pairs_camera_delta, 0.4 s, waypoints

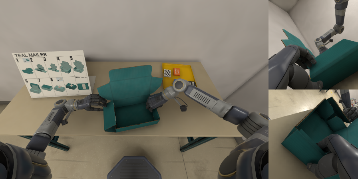R 115 125 680, -8 52 85, -95 22 -22, 3, tips 14 35 124, 24 54 125, 4 53 124, -12 51 121, -27 51 109. L -184 105 635, 86 27 42, -50 55 67, 44, tips 15 -15 124, 21 -74 125, 4 -75 125, -12 -75 122, -27 -77 109. Base. Head 0 52. Camera 1491, 0 -61 -79

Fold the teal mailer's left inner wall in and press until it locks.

R: position x=+0 y=+0 z=+0 rotation rx=-0.1 ry=-0.1 rz=+0.1 grip=-3 thumb thumb_x=-2 thumb_y=+33 thumb_z=-16 index index_x=-4 index_y=-17 index_z=-8 middle middle_x=+1 middle_y=-9 middle_z=-5 ring ring_x=+1 ring_y=-7 ring_z=-4 little little_x=+1 little_y=+0 little_z=+0 | L: position x=+47 y=-7 z=-6 rotation rx=+0.3 ry=+0.3 rz=-0.3 grip=+1 thumb thumb_x=+0 thumb_y=-1 thumb_z=+0 index index_x=+0 index_y=-3 index_z=+0 middle middle_x=+0 middle_y=-2 middle_z=+0 ring ring_x=+0 ring_y=-3 ring_z=+0 little little_x=+0 little_y=-2 little_z=+0 | base forward=+0 left=+0 turn_left=+0.0
